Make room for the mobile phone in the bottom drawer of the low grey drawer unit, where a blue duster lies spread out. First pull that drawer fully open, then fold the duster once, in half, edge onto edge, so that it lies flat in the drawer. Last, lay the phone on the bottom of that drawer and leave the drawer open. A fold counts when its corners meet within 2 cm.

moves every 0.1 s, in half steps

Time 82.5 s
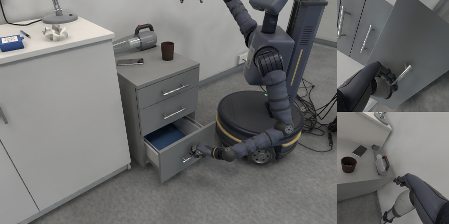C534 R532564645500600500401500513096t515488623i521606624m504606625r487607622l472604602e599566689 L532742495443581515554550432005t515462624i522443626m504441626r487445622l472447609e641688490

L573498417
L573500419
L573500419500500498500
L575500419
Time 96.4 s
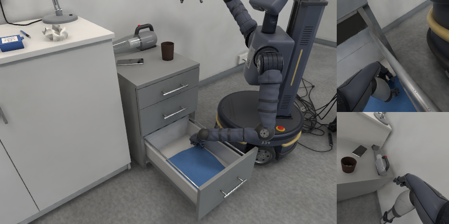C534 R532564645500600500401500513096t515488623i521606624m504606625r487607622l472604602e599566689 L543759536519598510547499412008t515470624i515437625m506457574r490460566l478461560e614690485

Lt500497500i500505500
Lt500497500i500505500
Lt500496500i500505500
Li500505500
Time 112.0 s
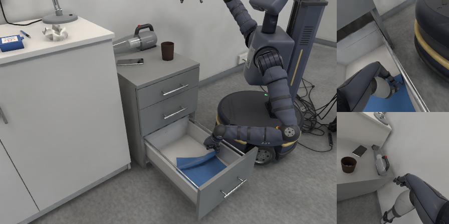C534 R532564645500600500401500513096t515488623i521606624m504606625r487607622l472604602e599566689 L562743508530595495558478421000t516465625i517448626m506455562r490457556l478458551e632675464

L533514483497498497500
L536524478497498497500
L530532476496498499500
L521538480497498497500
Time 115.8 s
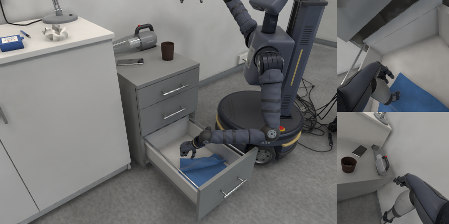C534 R532564645500600500401500513096t515488623i521606624m504606625r487607622l472604602e599566689 L520748502500600500589500455024t515480624i515426625m506456574r490459566l479461559e618687479

L484512515
L470526530498498501500
L473532528
L481536518
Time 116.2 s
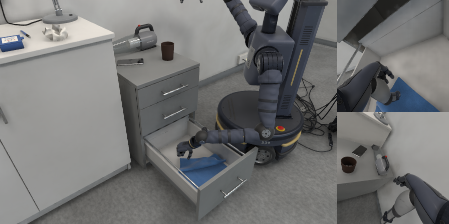C534 R532564645500600500401500513096t515488623i521606624m504606625r487607622l472604602e599566689 L515754507500600499590500456024t515480624i515426625m506456574r490459566l479461559e613690484

L490538508
L497534503
L500520500
hold
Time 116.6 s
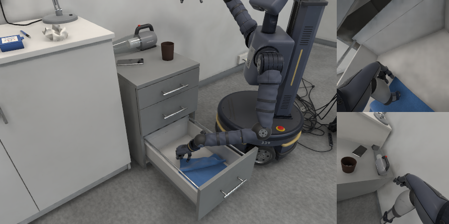C534 R532564645500600500401500513096t515488623i521606624m504606625r487607622l472604602e599566689 L514760508500600499590500456024t515480624i515426625m506456574r490459566l479461559e611691486

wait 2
L500502500
L500504500
L500504500
L500504500
hold
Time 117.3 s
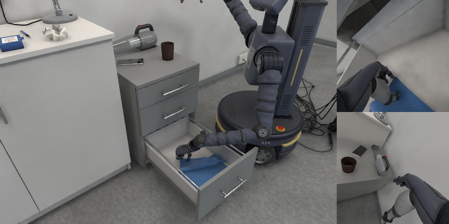C534 R532564645500600500401500513096t515488623i521606624m504606625r487607622l472604602e599566689 L514760508500600499590500456025t515481624i515426625m506456574r490459566l479461559e611691487

L502504500t501500500
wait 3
L500506500
Lt501499501
L502506500
hold
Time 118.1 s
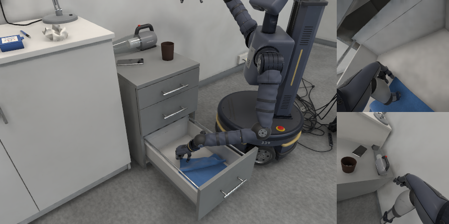C534 R532564645500600500401500513096t515488623i521606624m504606625r487607622l472604602e599566689 L514760508500600499590500456025t515481624i515426625m506456574r490459566l479461559e610691487

L502508500
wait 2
Lt500494499i500504500
L504508499t500493499m500500499
L507508497t501487497i501510498m500500497r500500497l500500498
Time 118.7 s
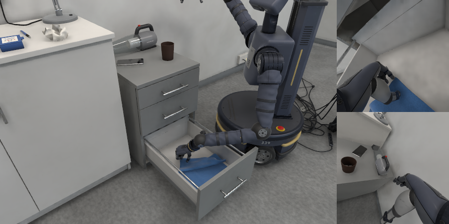C534 R532564645500600500401500513096t515488623i521606624m504606625r487607622l472604602e599566689 L514760508500600499590500456020t515478624i515429625m506456574r490459566l479461559e610691487

L507506497t501483497i501513497l501500497
L507506497i501512497m500500497
L507504497t501490498m500500497r500500497l501499498
L507504497t501494499i501505499m500500497l500500498
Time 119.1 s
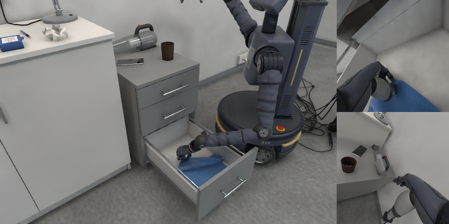C534 R532564645500600500401500513096t515488623i521606624m504606625r487607622l472604602e599566689 L516761507500600499590500456000t516463621i516442622m507456570r490459562l479460556e612691486

L507506497t500495499i500504499m500500497r500500497l500500498
Li500504499m500500497r500500497l500500498
L507506497t500495499i500505499m500500497l500499498
L507508497i501506499m500500497r500499497l500499498
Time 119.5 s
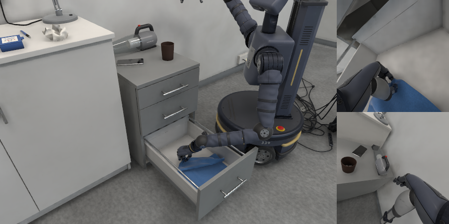C534 R532564645500600500401500513096t515488623i521606624m504606625r487607622l472604602e599566689 L516761507499600499590500456000t516460621i516442623m507456566r491459559l479460553e612690486

L509508498m500500497l500499498
L509508498t500495499i501507498
L507508497i501508498m500499498r499499498l500499499
Ll500499499
Lt501495499r499499499
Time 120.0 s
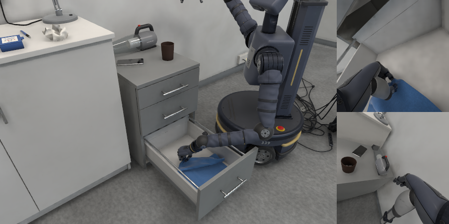C534 R532564645500600500401500513096t515488623i521606624m504606625r487607622l472604602e599566689 L517761507499600500590501456000t516460622i516442624m507455563r490458556l478458551e613690485

Li502509497r500499499
Lt501494498
L500498500500500500500
L503484497500500498500
L504468491499500498500
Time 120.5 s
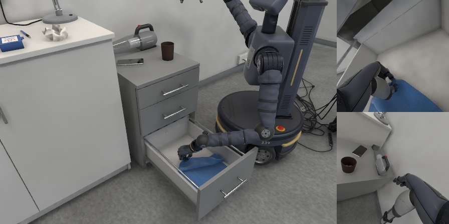C534 R532564645500600500401500513096t515488623i521606624m504606625r487607622l472604602e599566689 L517759506500600499590500456000t516460622i517442624m507455563r490457556l478458551e614690485

L501450480495500495500
L497440469492498492500
L496440456488498491500i501509497
L498448448488498491500
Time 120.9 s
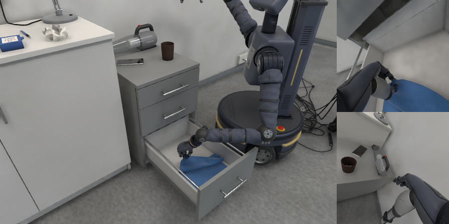C534 R532564645500600500401500513096t515488623i521606624m504606625r487607622l472604602e599566689 L517746498505600492590492457000t516460622i517442624m507455563r490457556l478458551e613687479

L497456442488498489500
L498466438490498489500i501509497
L506482432490498491500
L512498431490498491500
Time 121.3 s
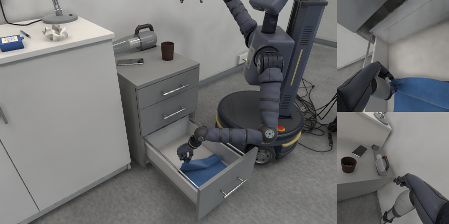C534 R532564645500600500401500513096t515488623i521606624m504606625r487607622l472604602e599566689 L518740484512598484590482460000t516461622i517443624m507455563r490457556l478458551e611682472

L513508444492498492500t500492498
L512510458493498494500
L508508475i501509497
hold
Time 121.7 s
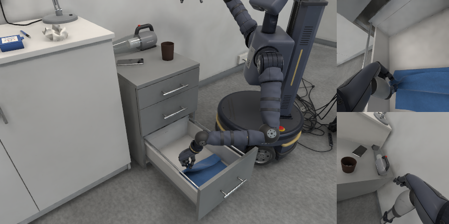C534 R532564645500600500401500513096t515488623i521606624m504606625r487607622l472604602e599566689 L520742476516597481590478462000t515461623i516443624m507455563r490457556l478458551e611680468

Lt501492497
Lt501491497i502510497
L502500500
L506500491498500500500
L511502480i501510496
L512502476499500498500
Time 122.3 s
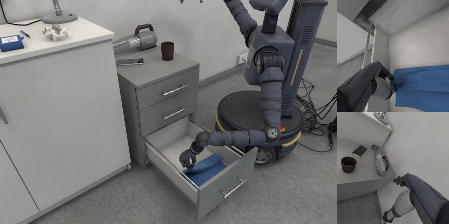C534 R532564645500600500401500513096t515488623i521606624m504606625r487607622l472604602e599566689 L521742474516597480590477462000t516461623i517443624m507455563r490457556l478458551e612679467

L511504480499500498500
L507502487t501490497
hold
hold
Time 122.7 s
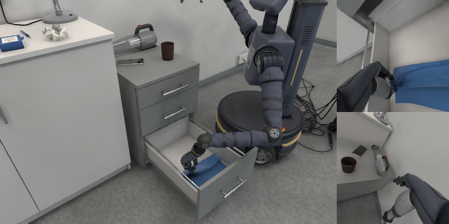C534 R532564645500600500401500513096t515488623i521606624m504606625r487607622l472604602e599566689 L523743471517596479589476462000t516461623i516443624m507455563r490457556l478458551e613678466

hold
hold
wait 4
L509506490498498500500e507504504
L517514479496498499500
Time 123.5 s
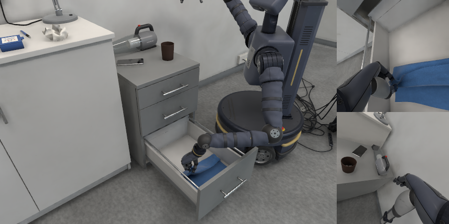C534 R532564645500600500401500513096t515488623i521606624m504606625r487607622l472604602e599566689 L524743470517596479590476463000t515461623i516443624m507455563r490457556l478458551e614678466

L518528477
L511540480499500498500
L505542487
L502538492
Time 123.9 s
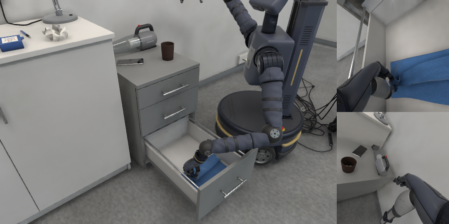C534 R532564645500600500401500513096t515488623i521606624m504606625r487607622l472604602e599566689 L526752465519596478589474463000t515461623i516443624m507455563r490457556l478458551e614679467

L499536494
L497532493
L499518496
hold
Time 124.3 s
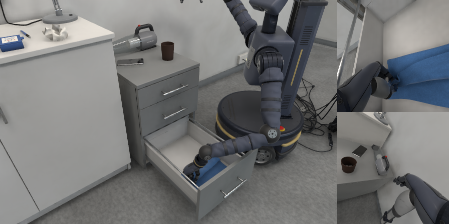C534 R532564645500600500401500513096t515488623i521606624m504606625r487607622l472604602e599566689 L526757464519596478589474463000t515461623i516443624m507455563r490457556l478458551e613680469

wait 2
Lt501497498i501505498m500500502r500501502l500501501
Lt500507500i500495500m500501504r500501504l501501503
Lt500515501i499488501m499501509r500502508l501502507
Lt500515502i499487502m499501506r500501505l500502505
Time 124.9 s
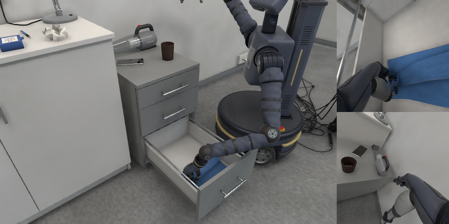C534 R532564645500600500401500513096t515488623i521606624m504606625r487607622l472604602e599566689 L526757464519596478589474463009t515470623i516435625m506456569r490459561l479460555e613680469

Li499491501l500501502
Lm500500502r500500502l500500502
Lt500501500m500500502
Lm500500502r500500502
Lm500500502r500500502l500500501
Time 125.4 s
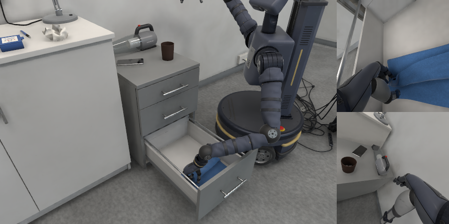C534 R532564645500600500401500513096t515488623i521606624m504606625r487607622l472604602e599566689 L526757464519596478589474463018t515477624i515429625m506457572r490459564l478460558e613680469

L500496500i500501500m500500502l500500501
L500480500
L501460502
L500442516
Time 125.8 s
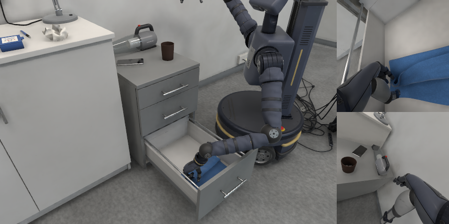C534 R532564645500600500401500513096t515488623i521606624m504606625r487607622l472604602e599566689 L526754464519596478589474463018t515477624i515430625m506457574r490459566l478460559e614679467

L498434534502504499500
L499448557506506499500l501501500
L498466578510508500500
L497476590511510498500
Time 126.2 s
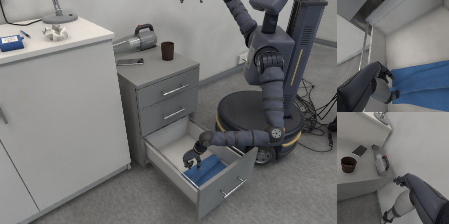C534 R532564645500600500401500513096t515488623i521606624m504606625r487607622l472604602e599566689 L526741477517597481588476459018t515477624i515430625m506457574r490460566l479461559e616678466

L495476589511510498500e487518522
L496478585511510498500e486518523
L496480577509508498500e487514522
L497482563506506499500e488510518
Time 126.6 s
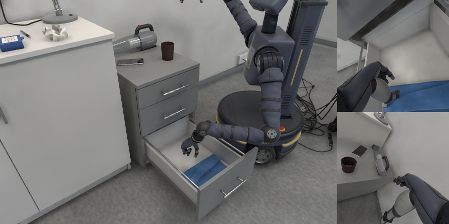C534 R532564645500600500401500513096t515488623i521606624m504606625r487607622l472604602e599566689 L525737495517597486584478451018t515477624i515430625m506457574r490460566l479461559e613682471

L498488545506506499500e491508512
L499494522
L501498506
hold
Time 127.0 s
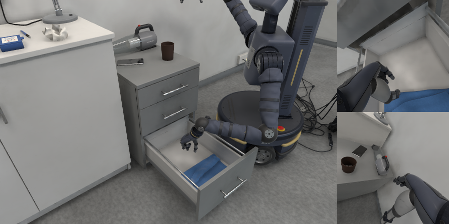C534 R532564645500600500401500513096t515488623i521606624m504606625r487607622l472604602e599566689 L525735502517598488583479448018t515477624i515430625m506457574r490460566l479461559e612683473

hold
L502514492499504494500t500495500i500505500
L503528486497508485500
L504534482494512480500
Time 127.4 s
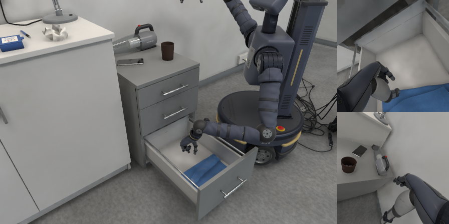C534 R532564645500600500401500513096t515488623i521606624m504606625r487607622l472604602e599566689 L526739500524596486579472445012t516473624i515434625m506457574r490460566l479461559e609682472

L505536481494514480500t500496500i500505500
L505540481494512480500t499496500i500505500
L504544482494512482500t499496500i500505500
L506544485497508487500t499496500i500505500
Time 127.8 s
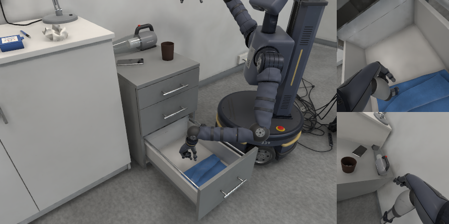C534 R532564645500600500401500513096t515488623i521606624m504606625r487607622l472604602e599566689 L527748495536591479569459440005t515468624i516439626m506457574r490460566l479461559e602682473

L507542489499504494500t500496500i500505500
L506542493t500495500i500505500
L508540492t500495500i501506500
L516528483t500495500i501506500
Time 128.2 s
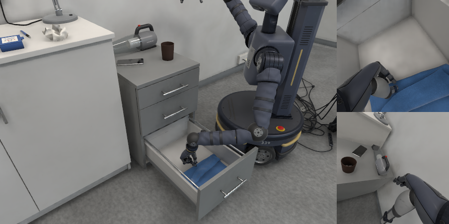C534 R532564645500600500401500513096t515488623i521606624m504606625r487607622l472604602e599566689 L529757493537590479567458439000t515463624i516445626m506457574r490460566l479461559e601683475

L522514474t500495500
L528506470t500495500i501506499
L528502468t500494500i501506498
L530500468t500494499
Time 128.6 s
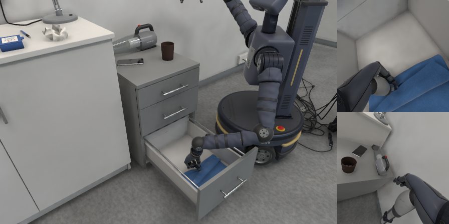C534 R532564645500600500401500513096t515488623i521606624m504606625r487607622l472604602e599566689 L535758486537591479567458439000t515460625i517448626m506457574r490460566l479461559e606681472

L530498468t500493499
L530496468t501494498
L530496468t501489496i501510497m500500498r500500498l500499498
L528494468t502484493i503516494m500500497r500500497l500500497
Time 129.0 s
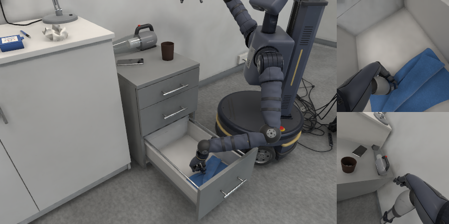C534 R532564645500600500401500513096t515488623i521606624m504606625r487607622l472604602e599566689 L542757479537591479568459439000t515458625i516447626m506457573r490460565l479461558e612679467

L530494468m500500497l501500497
L528494468i502517493m500500497r500500497l501500497
L528492470m500500497r500500497
L523480471i497514494m500500497l500500498
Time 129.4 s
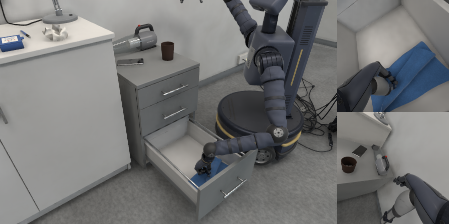C534 R532564645500600500401500513096t515488623i521606624m504606625r487607622l472604602e599566689 L548755472537591479568459439000t512455623i520450625m506456569r490460561l479461555e618675463

L517466479m500500497r500500497l500500498
L501442494m500500497l500500498e513480480
L482422514501498504500t504488496m500500497r500499497l500499498e506484485
L464428539505494512500t505489497i498511495m500500497
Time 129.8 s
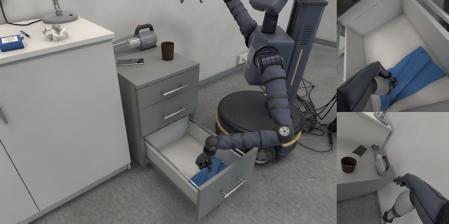C534 R532564645500600500401500513096t515488623i521606624m504606625r487607622l472604602e599566689 L546742473534592480569461439000t511452622i522454624m506456566r490459558l479460552e621671458

L452444563508490518500t504504502i495495501m500499498l500499499
L445456575511490523500t505505502m500500502r499499502l500500502
L443458577511490523500m500500505r499500505l500501504
L445462575511488523500m500501507r500501506l500501505
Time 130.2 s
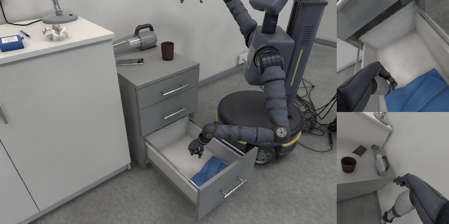C534 R532564645500600500401500513096t515488623i521606624m504606625r487607622l472604602e599566689 L535733487522597488578476442000t508455623i518454624m506456567r490459560l479460554e619674462

L448464572509488523500t507502501m500500506r500501505l500501504
L459470558508492518500i500495502m500500504l501500503
L470478540507494514500t506502501r500500502
L485490521i500494502m500500502l500500502
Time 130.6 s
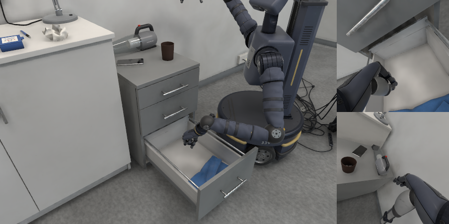C534 R532564645500600500401500513096t515488623i521606624m504606625r487607622l472604602e599566689 L525726501508600496584491447000t508455623i518453625m506456573r490460565l479461559e617680468

L496498507t505503501m500500501r500500501l500500501
Lr500500501
Lt505503501i500497501
Lt505502501
Li501497501r500500499
Li501498501m500500499l500500499
Lt505501501
Lt504501500m500500498r500500499
Lt504503501i500496502m500500499
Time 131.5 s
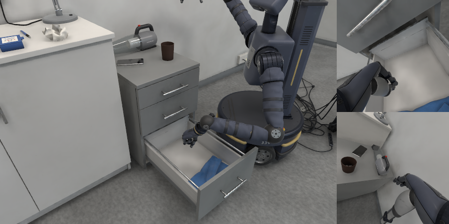C534 R532564645500600500401500513096t515488623i521606624m504606625r487607622l472604602e599566689 L525726501508600496584491447000t509455622i520452625m506456573r490460565l478461559e617680468

Lt503504501m500500501
Lt504500500i501499500m500500501
L504504499m500500498r500500498l501499498
L519520496496500491500m500500497
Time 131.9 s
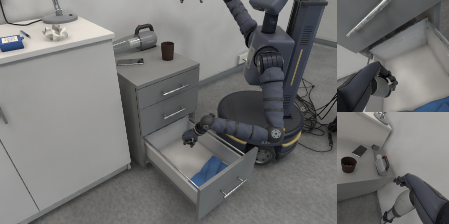C534 R532564645500600500401500513096t515488623i521606624m504606625r487607622l472604602e599566689 L525727501508600496584491447000t510455622i521451625m506456573r490460564l479461558e617680468

L539536493493502484500m500500497r500500497l500499498
L552548490492502480500m500500497r500499498l500500498
L558556489491500475500t502500500
L560558488490500473500r500499499
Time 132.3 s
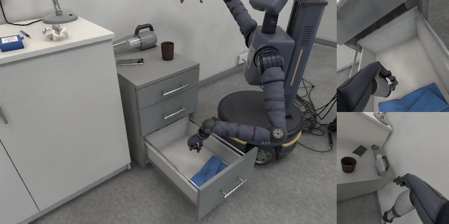C534 R532564645500600500401500513096t515488623i521606624m504606625r487607622l472604602e599566689 L536737499523597490581475447000t510455622i521451625m506456569r490459561l479460555e620679467

L557556487491502475500e511504507
L549554491492502480500e508506508
L538550495493500484500e504506507
L524544495496500489500e500508508
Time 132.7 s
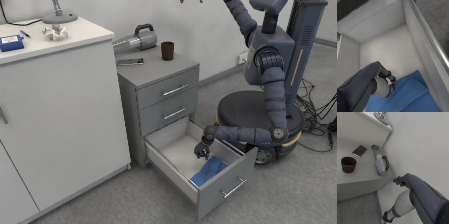C534 R532564645500600500401500513096t515488623i521606624m504606625r487607622l472604602e599566689 L548748497538591484576460449000t510456622i521451625m506456568r490459561l479460555e621680469

L511538498
L502538499
L505534497
L519522490
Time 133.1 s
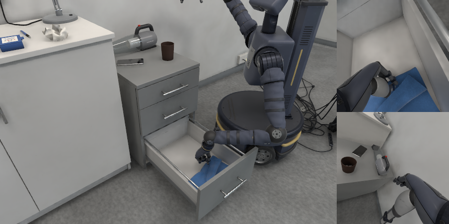C534 R532564645500600500401500513096t515488623i521606624m504606625r487607622l472604602e599566689 L550756496540590484575458449000t510456622i521451625m506456568r490459561l479460555e621682471

L531512483
L538504480t503498500i500502499
L538502480t504491498i500508497
L538502478t505486497i499513495m500499498r500499498l500499498
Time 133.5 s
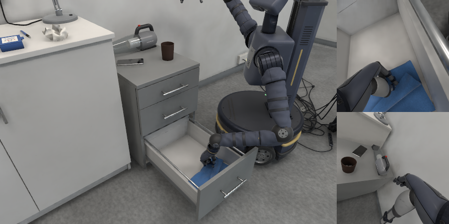C534 R532564645500600500401500513096t515488623i521606624m504606625r487607622l472604602e599566689 L556758493539591484575458449000t510455622i521452624m506456568r490459561l479460555e628679468

L538500478m500500497r500500497
L540498481r500499497l500499498
L540498481i497506497m500500497r500499497l500499498
L538498480t504492497
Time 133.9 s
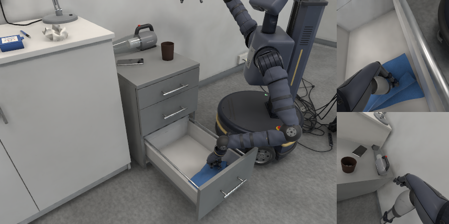C534 R532564645500600500401500513096t515488623i521606624m504606625r487607622l472604602e599566689 L565758488539591484575458449000t511449622i523458623m506456566r490458558l478459553e635675465

L538496478m500500497
L538494478t505491498i496506497m500500498l500500499
L536490480
L530478485t505490497i498508496
